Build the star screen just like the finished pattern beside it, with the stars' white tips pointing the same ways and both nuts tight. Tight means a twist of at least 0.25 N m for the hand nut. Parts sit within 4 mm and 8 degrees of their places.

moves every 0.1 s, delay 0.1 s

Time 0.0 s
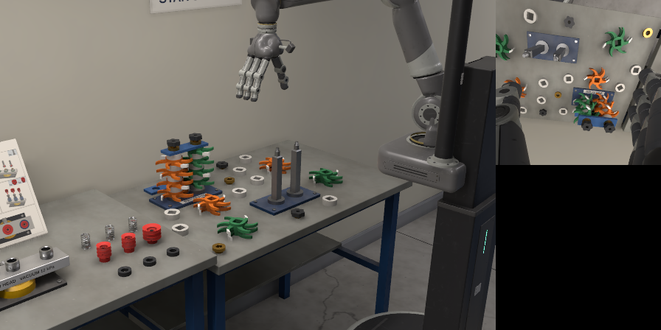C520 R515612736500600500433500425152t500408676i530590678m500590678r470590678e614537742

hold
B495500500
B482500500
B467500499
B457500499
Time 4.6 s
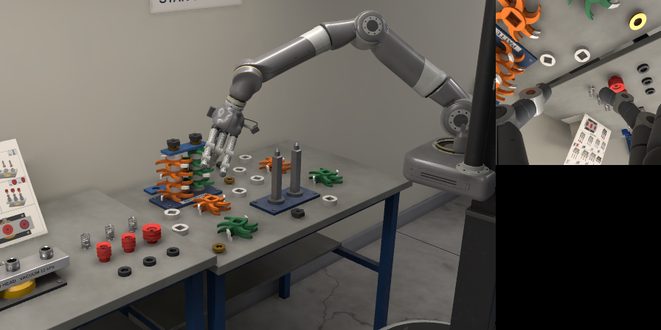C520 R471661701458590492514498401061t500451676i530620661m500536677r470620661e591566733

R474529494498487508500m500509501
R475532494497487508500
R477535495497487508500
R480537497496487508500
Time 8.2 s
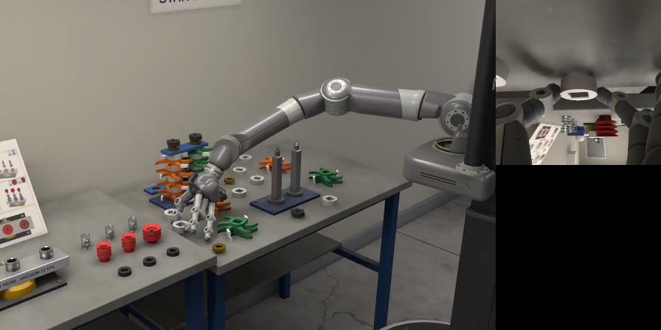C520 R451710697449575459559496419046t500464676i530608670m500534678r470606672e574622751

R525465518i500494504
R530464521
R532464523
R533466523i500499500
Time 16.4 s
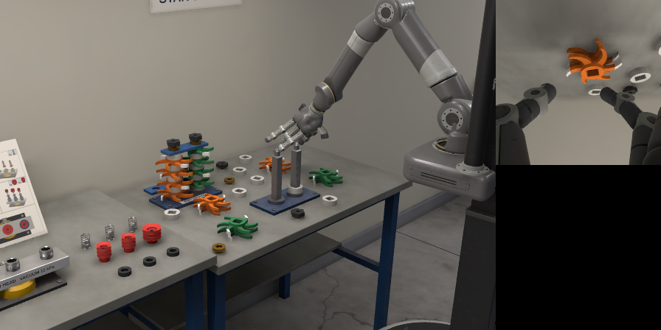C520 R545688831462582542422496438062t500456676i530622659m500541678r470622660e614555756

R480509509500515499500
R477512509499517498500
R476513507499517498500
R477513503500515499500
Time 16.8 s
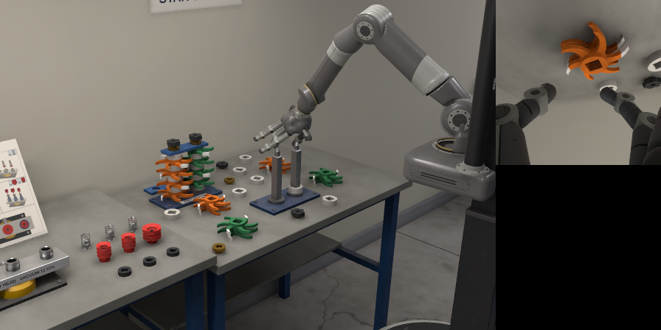C520 R537692836474583549409495459062t500456676i530622659m500541678r470622660e595565744

R482512500501511499500
R487510499501507499500
R493506499500504499500
hold
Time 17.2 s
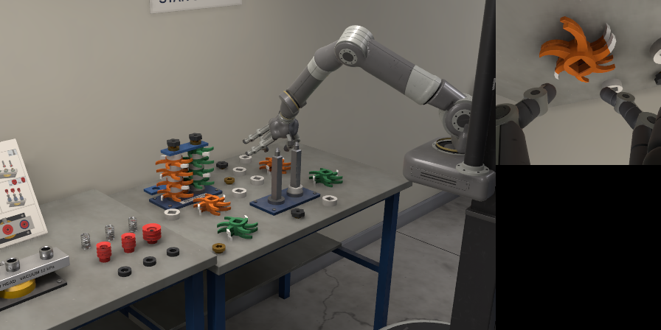C520 R530696837483584552403496474062t500456676i530622659m500541678r470622660e582579734

hold
hold
R500510499
R501518499
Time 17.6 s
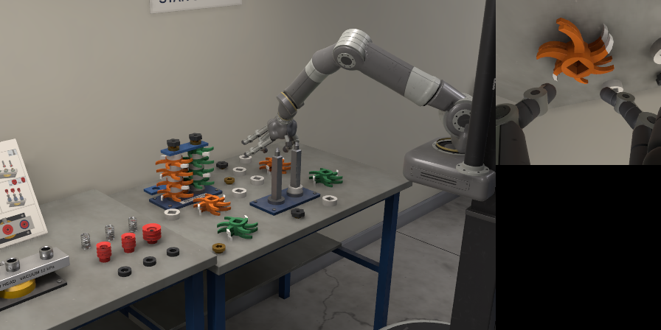C520 R529697837485584552403497477062t500456676i530622659m500541678r470622660e581580733

R501522499
R500520499t500504500i500502498m500496500r500503497
R500516499t500505500m500495500
R500510499t500505500
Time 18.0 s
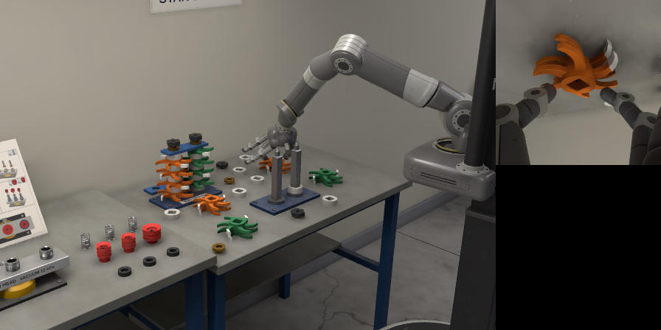C520 R529706836485584552403497477061t500457676i530622659m500541678r470622660e579585734

R501505500t500505500m500495500
R501502500t500505500m500495500
R500501500t500505500m500495500
Rt500501500m500499500
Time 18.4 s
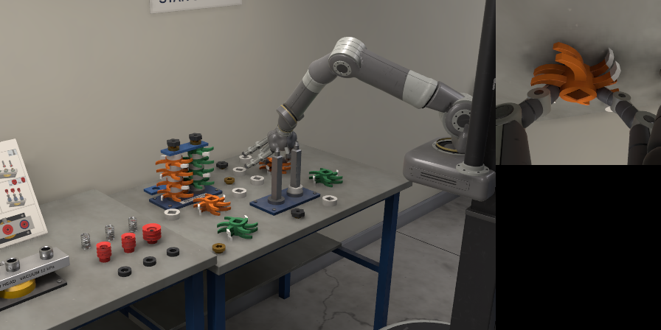C520 R529708836485584552403497477051t500461676i530621660m500536678r470621660e578587735

Rt500504499i500502498m500494499r500502498
Rt500508498i500498502m500489497r500498501
Rt500510498i500494505m500486497r500494505
Ri500492506m500487497r500493505
Rt500510498i500491506m500487497r500494504
Ri500493505r500496503
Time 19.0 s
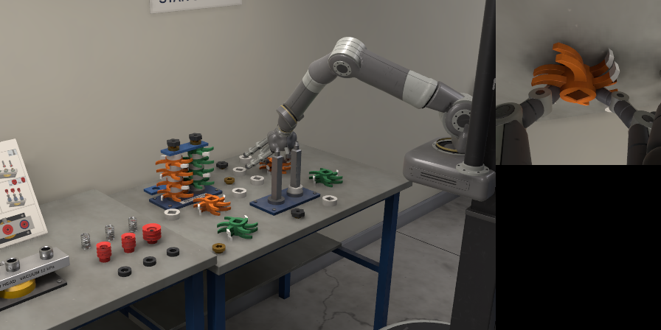C520 R529709836485584552403497477047t500463676i530618663m500533678r470615665e578587735

R500499500i500492505r500499501
R500495500i500492505
R500487500
R500475499i500494503
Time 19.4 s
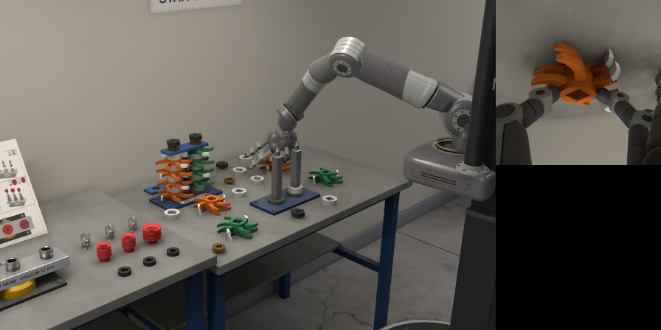C520 R529708836485584552403497477047t500464676i530606671m500534678r470608670e579586735

R500464496500501500500e506482485
R499458487500503500500i500496502
R499458477500505500500i500496502m500486497r500499500
R499463467500506500500
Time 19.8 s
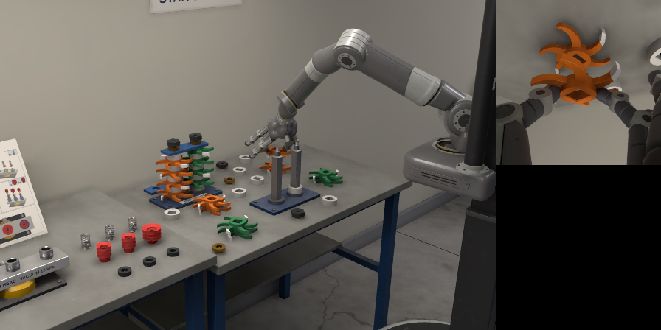C520 R529694833485584552402496478047t500464676i530600674m500534678r470608670e582579729

R499469460500507499500
R498473456500507499500i500497501r500496502
R497476455500506499500r500494504
R498477455500506499500
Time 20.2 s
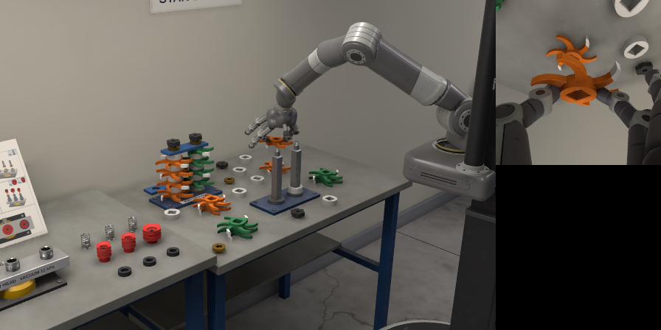C520 R528679817490584553401496487047t500464676i530597676m500534678r470606671e585572710

R499477454500505499500i500499500r500495502e511498456
R498477453500504499500r500499500
R498478453500503499500
R499478454500502499500r500497501
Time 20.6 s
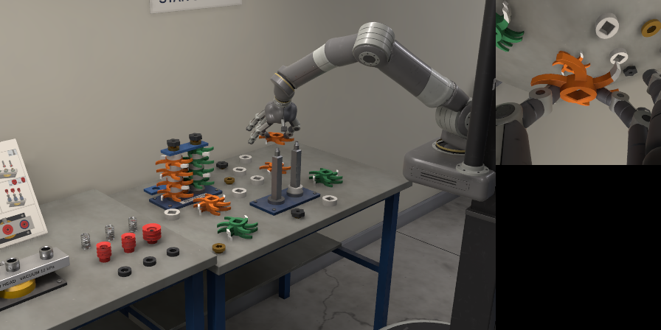C520 R528669797493584554400496494047t500464676i530594676m500534678r470600674e591569692

R499479454500502499500
R498480453500502499500
R498481452500502499500r500496501
R498483451e518502469
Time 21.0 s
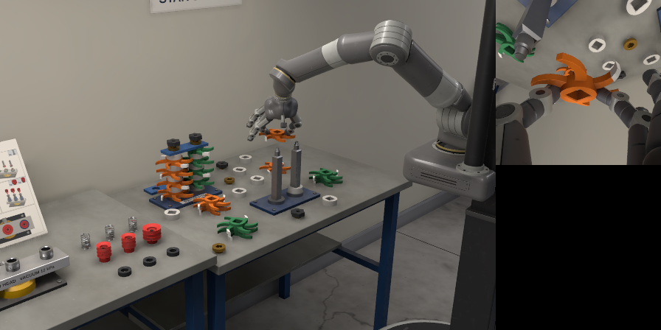C520 R527660776495584554400496496047t500464676i530594676m500534678r470597675e600566678

R499487451500502499500e517504470
R499495456
R499502465
R499509478
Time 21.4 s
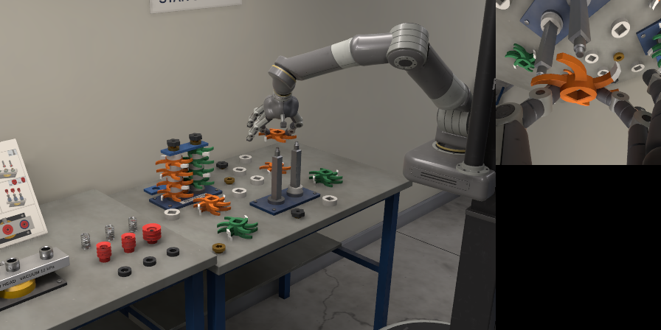C520 R527654756496584554400497498047t500464676i530594676m500534678r470594676e607566666

R499511489
R500508497500500500500
hold
hold
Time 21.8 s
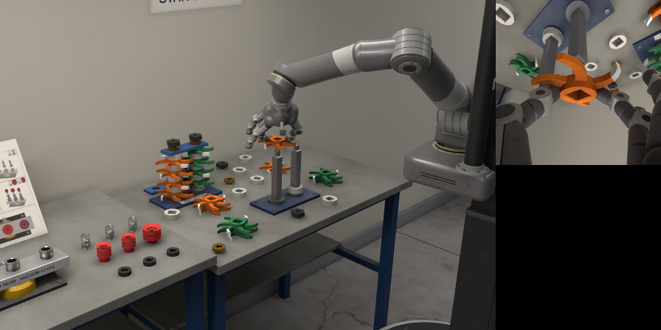C520 R526658750497584554400497498047t500464676i530594676m500534678r470594676e608569662

hold
R500506500499500500500
R500512499
R501516500499499500500
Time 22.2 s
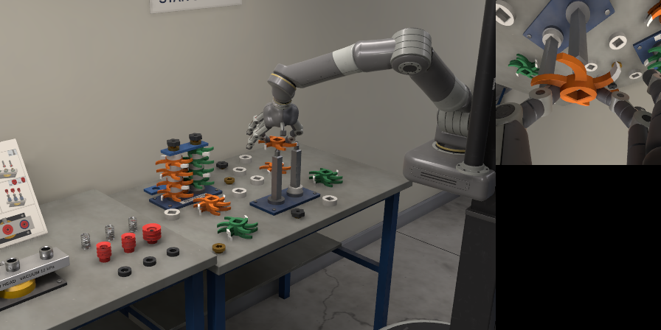C520 R526659749497584554400497498047t500464676i530594676m500534678r470594676e608569663

R501517499
R500516500499500501500
R500515500
R500518500
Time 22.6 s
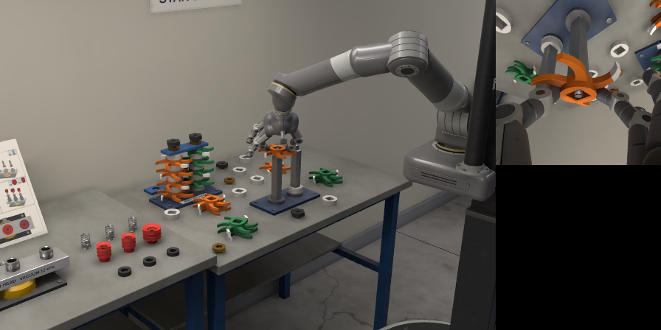C520 R526666749496585553400497498047t500464676i530594676m500534678r470594676e606571663

R501523500e493512497
R500532500e490517496
R500538499e488519496
R500542500
